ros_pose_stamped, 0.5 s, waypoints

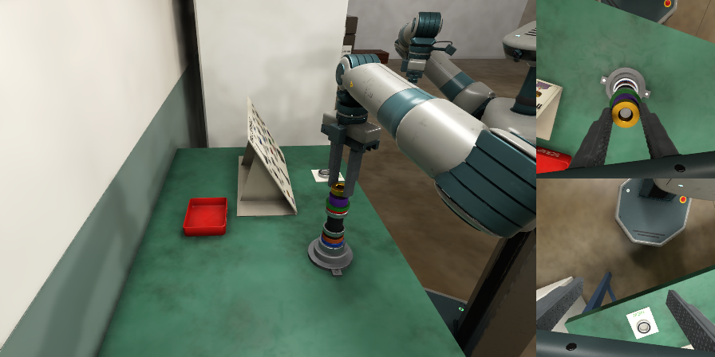R 339 -155 273, 0 0 -100, 0 100 0, 128. L 431 353 221, 0 0 -100, -83 55 0, 41. Base. Camera 321 998 616, 36 -78 -51, -90 -43 1
right_pose: {position: {x: 0.3386, y: -0.1554, z: 0.2730}, orientation: {x: 0.000, y: -1.000, z: 0.001, w: 0.001}}
right_gripper: {position: 0.1280}
left_pose: {position: {x: 0.4311, y: 0.3529, z: 0.2208}, orientation: {x: -0.474, y: 0.881, z: 0.001, w: 0.001}}
left_gripper: {position: 0.0412}
base: {forward: 0.0000, left: 0.0000, turn_left: 0.000}

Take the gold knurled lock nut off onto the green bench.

right_pose: {position: {x: 0.3386, y: -0.1554, z: 0.2729}, orientation: {x: 0.000, y: -1.000, z: 0.001, w: 0.000}}
left_pose: {position: {x: 0.4310, y: 0.3528, z: 0.2420}, orientation: {x: -0.709, y: 0.705, z: -0.003, w: 0.000}}
left_gripper: {position: 0.0311}
base: {forward: -0.0002, left: 0.0000, turn_left: 0.000}
